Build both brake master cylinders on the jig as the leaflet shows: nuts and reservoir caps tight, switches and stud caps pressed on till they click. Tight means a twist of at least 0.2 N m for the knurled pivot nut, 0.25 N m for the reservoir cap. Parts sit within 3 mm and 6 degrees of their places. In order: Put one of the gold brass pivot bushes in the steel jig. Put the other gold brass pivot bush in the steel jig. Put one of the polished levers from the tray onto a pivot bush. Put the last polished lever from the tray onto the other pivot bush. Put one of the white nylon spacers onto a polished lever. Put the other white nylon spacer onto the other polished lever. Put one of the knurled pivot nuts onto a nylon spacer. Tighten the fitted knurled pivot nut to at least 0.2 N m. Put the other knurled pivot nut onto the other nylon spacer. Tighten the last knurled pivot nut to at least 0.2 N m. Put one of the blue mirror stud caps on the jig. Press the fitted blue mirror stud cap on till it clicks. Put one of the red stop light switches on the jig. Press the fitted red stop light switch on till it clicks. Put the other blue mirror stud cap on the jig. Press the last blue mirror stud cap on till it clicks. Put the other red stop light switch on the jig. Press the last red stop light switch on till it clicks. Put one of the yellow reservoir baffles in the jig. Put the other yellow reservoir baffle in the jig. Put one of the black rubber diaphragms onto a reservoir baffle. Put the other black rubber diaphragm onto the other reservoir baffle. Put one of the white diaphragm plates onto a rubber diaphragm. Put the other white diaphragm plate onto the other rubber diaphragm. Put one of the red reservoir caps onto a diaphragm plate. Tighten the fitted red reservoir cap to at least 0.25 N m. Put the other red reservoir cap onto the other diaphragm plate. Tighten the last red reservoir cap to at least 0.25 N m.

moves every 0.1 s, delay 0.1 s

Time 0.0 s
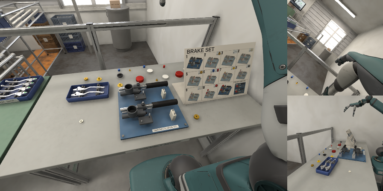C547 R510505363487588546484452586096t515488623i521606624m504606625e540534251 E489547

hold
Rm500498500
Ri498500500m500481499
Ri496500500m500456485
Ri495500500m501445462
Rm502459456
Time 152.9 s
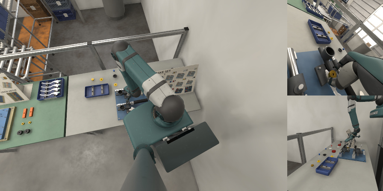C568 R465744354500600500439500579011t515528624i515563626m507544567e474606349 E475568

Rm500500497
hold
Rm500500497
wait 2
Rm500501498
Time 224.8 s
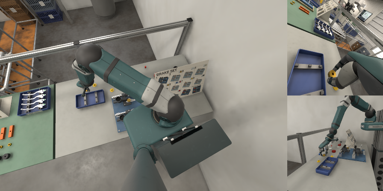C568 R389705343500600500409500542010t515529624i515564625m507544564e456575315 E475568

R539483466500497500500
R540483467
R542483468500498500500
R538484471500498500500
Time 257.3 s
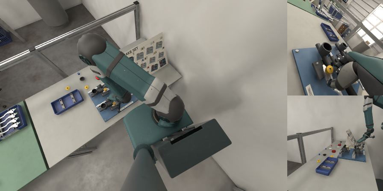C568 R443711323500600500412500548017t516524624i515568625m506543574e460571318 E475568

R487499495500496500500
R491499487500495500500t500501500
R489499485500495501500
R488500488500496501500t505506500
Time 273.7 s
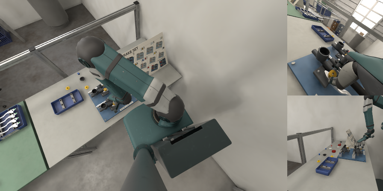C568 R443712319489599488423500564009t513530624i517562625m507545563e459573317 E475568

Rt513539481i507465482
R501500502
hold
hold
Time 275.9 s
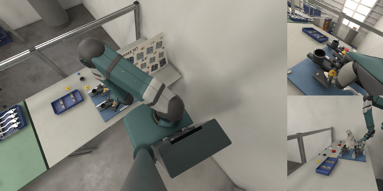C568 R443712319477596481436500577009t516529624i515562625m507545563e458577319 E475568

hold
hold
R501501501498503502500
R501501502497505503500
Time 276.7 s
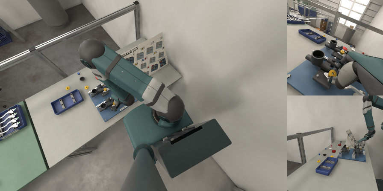C568 R443712319473594480440500580009t516529624i515563625m507545563e457578319 E475568

Rt504521493i503481493
Rt500499500i500499500
Rt500498500i500502500
Rt501496500i500504500
Rt501490500i500510500m500500502
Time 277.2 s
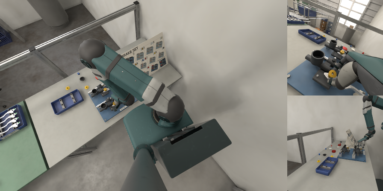C568 R443712319473594480440500580015t515526624i515566625m507545563e458578320 E475568

R500500501t500490500i500512500m500499505
Rt500494500i500506500m500500506
Rt500499500m500500506
R499500500501497498500t500501500m500500506
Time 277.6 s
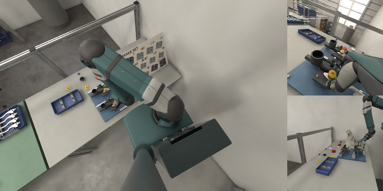C568 R443712319474594480440500580026t515518624i515575625m507544570e458578320 E475568

R498500499504492495500
R498499498506488493500t500501500
R498499498507486492500m500500501
R498499499508486493500
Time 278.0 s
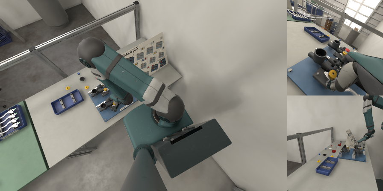C568 R442712319487598485427500568025t516519624i515574625m507544574e458575318 E475568

R499499499508486493500
R499499499508485493500
R498499498509484494500
R498500498509484495500
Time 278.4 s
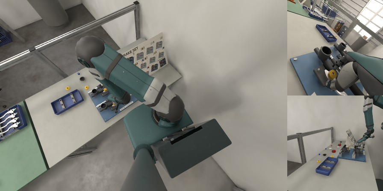C568 R442712319497600495415500553025t516519624i515574625m507544574e459572316 E475568

R498500498509485495500
R499500499507488496500
hold
R500499499501498500500
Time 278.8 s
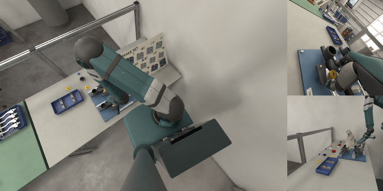C568 R442712319502600504407500538025t516519624i515574625m507544574e458571314 E475568

hold
R500500500t500504500i500495500
hold
Rt500504500i500495500
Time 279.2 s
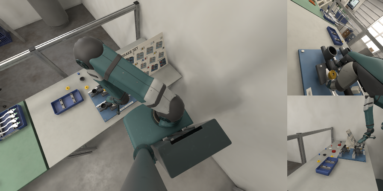C568 R442712319502600505407500537020t516522624i515570625m507544574e458571314 E475568

Rt500504500i500495500
Ri500495500
Rt499503500i500495500
Rt499504500i500495500
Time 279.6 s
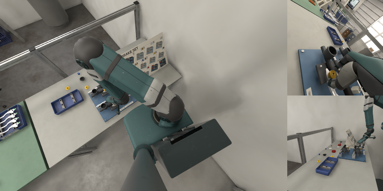C568 R442712319502600505407500538014t516525624i515565625m507544574e458571314 E475568

Ri500495500
Rt500501500i500499500
Rt501515496i502485495m500500499
Rt503529489i505471487m500500497
Rt505539482i508463480
R501500500498504501500m500500497
R501500501494510503500t505538482i507463479m500500497
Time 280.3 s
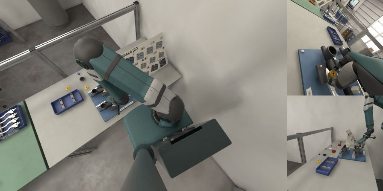C568 R442712319502600504408500538009t515529624i516562625m507544571e458572314 E475568

R501500502492514504500m500500497
R502500502491515505500m500500497
R502500502491516506500
R503500503491515506500t510538482m500500497
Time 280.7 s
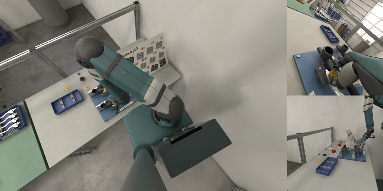C568 R442712319493599491418500558009t510529623i516562625m507544567e458573316 E475568

R503500503492515506500
R503500503492514507500i507463480m500500497
R502501501493514507500
R502501501493513508500t513537483m500501498
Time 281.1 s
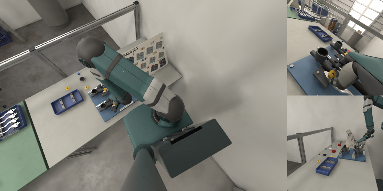C568 R442712319483597483430500572008t509530623i516561625m507544564e458575318 E475568

R502501501495510506500
R501501501497505503500t516536483
R500500500
hold
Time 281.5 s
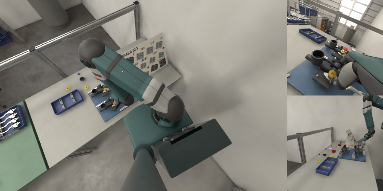C568 R443712319474594480439501580008t508531623i516562625m507545563e458577319 E475568

hold
Rt517537483
hold
Rt518537482
hold
hold
Rt519537482i507464480
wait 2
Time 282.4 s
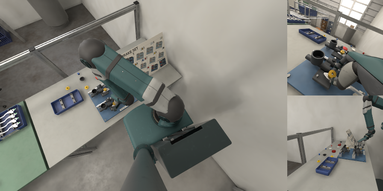C568 R443712319474595480439501579008t509531623i516562625m507545563e457577319 E475568

Rt513524492i504477491
Rt502504499i500496499
Rt500498500i499502500
Rt499496500i496503499
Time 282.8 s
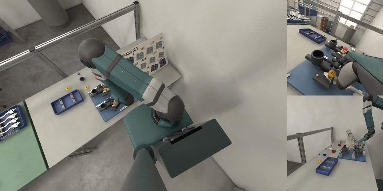C568 R443712319474594480439501580010t508529623i517564626m507545563e458577319 E475568

Rt502492500i499507499m500499502
Rt506489501i499511500m500499505
Rt506491501i499508500m500498507
Rt504496501m499499507
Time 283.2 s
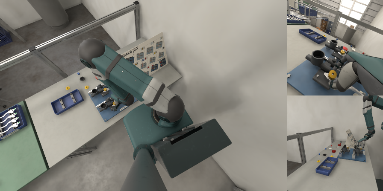C568 R443712319474594480439500580025t513519624i516574625m507544568e458577319 E475568

R500500499501498499500t502500500m499500506
R499500497504492496500
R498500496506488493500t501501500
R497500497507486492500m500500501
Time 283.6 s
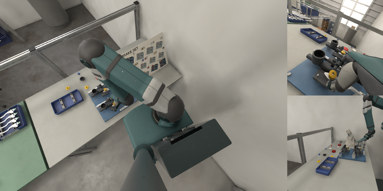C568 R443712318479596482434500575025t514519624i515574625m506543573e458576318 E475568

R498499498508485493500
R499499498508485493500
R498499499508485494500
R498500499509485494500
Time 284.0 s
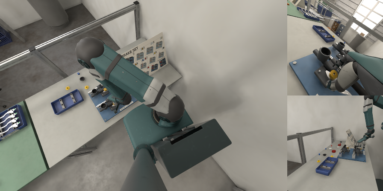C568 R442712318493599490419500559025t515519624i515574625m506543574e458573316 E475568

R499500498509484495500
R499499498509484495500
R499499498509484496500
R499500498510485497500
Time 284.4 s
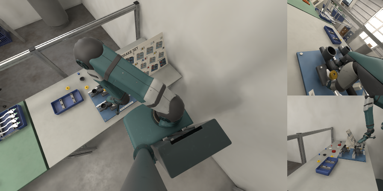C568 R442712318501600503408500539025t515519624i515574625m506543574e458571314 E475568

R500500498508487497500
R500500499505493498500
hold
R500500500500500500500
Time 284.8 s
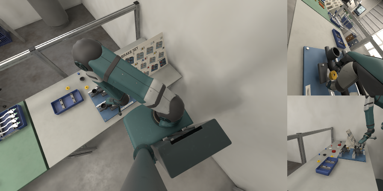C568 R442712318504599513403500524025t515519624i515574625m506543574e457572313 E475568

Rt500504500i499496500
hold
Rt500504500i500496500
Rt500503500i500496500
Rt500503500i500496500
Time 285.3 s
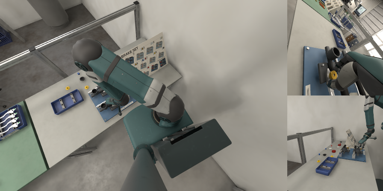C568 R442712318504599513403500525016t515525624i515569625m506543574e457572313 E475568

Rt500503500i500496500
Rt500503500i500496500
Rt500503500i500496500
Rt500504500i500496500
Rt500499500i500496500
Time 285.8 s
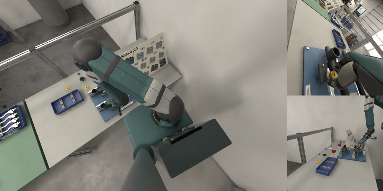C568 R442712318504599513403500525011t515528624i515563625m506543573e457572313 E475568

Rt500503499i500497499
Rt502519495i503482494m500500498
Rt504533487i506470486m500500497
Rt504539482i507464481m500500497
R500499500499502501500m500500497
R500499501495508502500t504538482i507464481m500500497
R500500502491513503500m500500497
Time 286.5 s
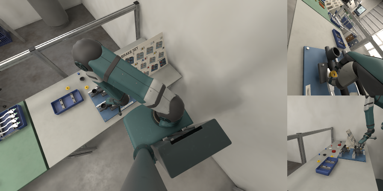C568 R442712318503599512404500527009t515530624i516563625m506543570e458572313 E475568

R500499502490515503500m500500497
R501500502490515504500
R501500502491516505500t508538482m500500497
R501500502491515505500
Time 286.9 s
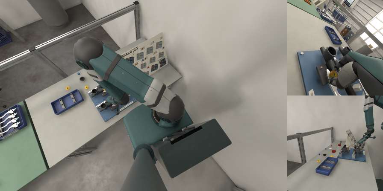C568 R442712318497600496414500550008t510530624i517562625m506543566e458572315 E475568

R502500502491515506500
R502500502492515506500t513538482m500501498
R503500502492515507500
R503500502494512506500
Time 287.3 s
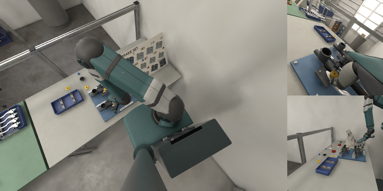C568 R442712318488598486425500566008t508530623i517562625m506544564e458574317 E475568

R502500502497507503500
hold
hold
hold
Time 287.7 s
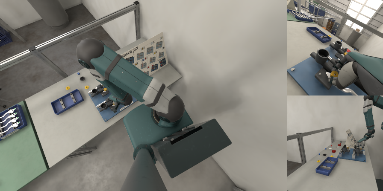C568 R442712318482597483430500572007t513531624i517561625m506544563e458575317 E475568

Rt510537482
hold
hold
R505500502498504502500t500534483
R509499500496507503500t495517491i506469482
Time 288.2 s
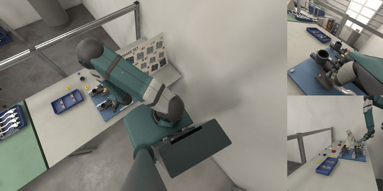C568 R441712319480596483432499573000t526553616i517554623m506544563e459576317 E475568

R509499498497505502500t495514493
hold
Rt495513493i507468481
R502499500500500500500t494513492
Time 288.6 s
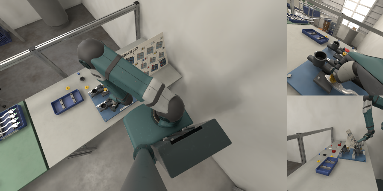C568 R441711319477595481436499576000t526556615i517554623m506544563e458576318 E475568

Rt494513492i507467480
Rt494514492i507469481
Ri507469481
Rt494515491
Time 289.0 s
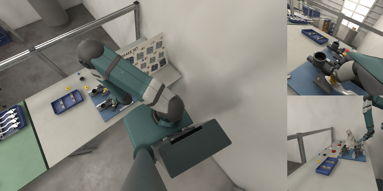C568 R440711319476595481436499577000t527556616i517551623m506544563e458576318 E475568

hold
Rt489482508i499507502m500500502
R504497498t489486508m500499511
R504493498t489484508i499507502
R503491499t489469505i499515501
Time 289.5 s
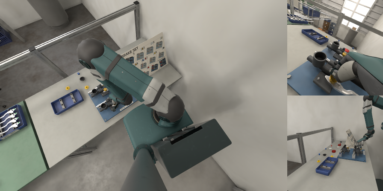C568 R440710319476595481436499577000t524550621i516557625m506543570e458575318 E475568

R504489499t489462503i499521500
R505492498502496497500t488457499
R504495498505491494500t494475498
R502498498507487492500t500496499
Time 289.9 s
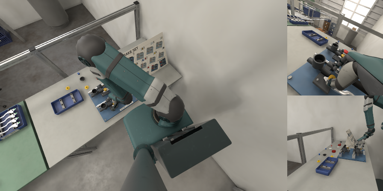C568 R441707319479596482433499574035t513510624i515578626m506543574e460570316 E475568

R502499498508486492500t502506501
R502499498508485493500t502508501
R503500497509485493500
R502501497509484493500
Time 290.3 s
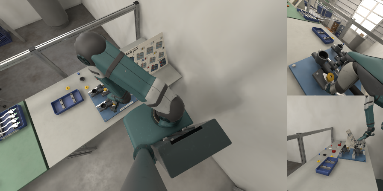C568 R443707318493599491419500559034t514513624i515579625m506543574e461567315 E475568

R500503497509484494500
R499504498510484495500
R499506498510484496500
R499507498510484496500
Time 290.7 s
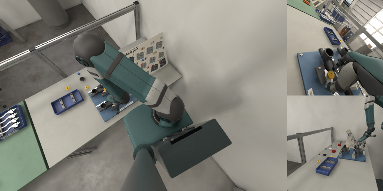C568 R443708318502600506406500535032t515514624i515579625m506543574e460568313 E475568

R500508497510484497500
R500507498507489498500
R500505499503495499500
hold
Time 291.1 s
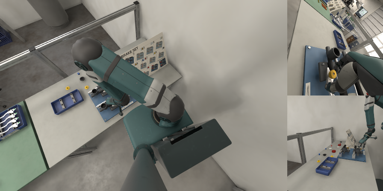C568 R443711318504598517402501520032t515514624i515579625m506543574e457571313 E475568

hold
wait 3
R500500499
R499500499
hold
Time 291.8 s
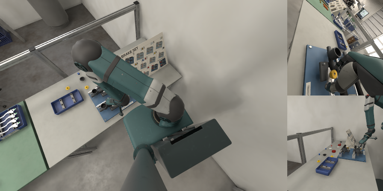C568 R443711317504598517402501519032t515514624i515579625m506543574e457572312 E475568

R500500500
hold
Ri500497500
R499500502t500503500i500495500
R497501504500501501500t500504500
R497500504t500504500
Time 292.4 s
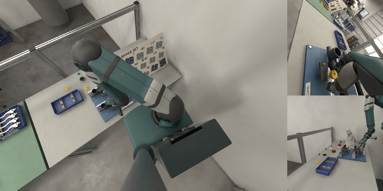C568 R442712318504598517402500520028t515516624i515575625m506543574e457572313 E475568

R499500502t501503500i501496500
Rt501500500i500499500
Rt501506499i501493499
Rt500501500i500499500
Rt500504500i500495500
Rt499503500
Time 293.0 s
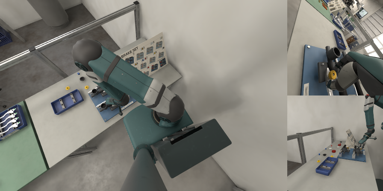C568 R442712318503598517402500520020t515522624i516569625m506543574e457572313 E475568

Rt500504500i500495500
Rt500504500i500495500
Ri500495500
Rt500503500i500495500
